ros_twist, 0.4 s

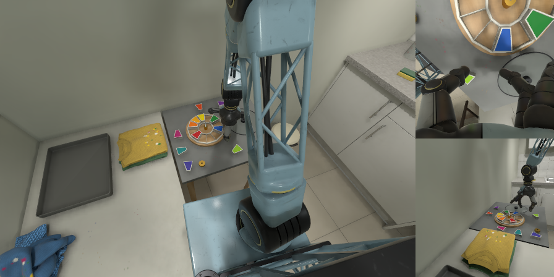R 519 -48 87, -1 -4 -100, 89 -45 1, 65, tips 0 -45 176, 30 125 157, 0 43 178, -30 125 157. Camera 10 187 824, 55 -13 -83, -23 -97 0

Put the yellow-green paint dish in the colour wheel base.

twist: {linear: {x: -0.090, y: -0.027, z: -0.004}, angular: {x: 0.05, y: -0.01, z: -0.70}}
gripper: {position: 0.066}
thumb: {thumb_x: 0.000, thumb_y: 0.000, thumb_z: 0.000}
index: {index_x: 0.000, index_y: 0.000, index_z: 0.000}
middle: {middle_x: 0.000, middle_y: 0.000, middle_z: 0.000}
ring: {ring_x: 0.000, ring_y: 0.000, ring_z: 0.000}
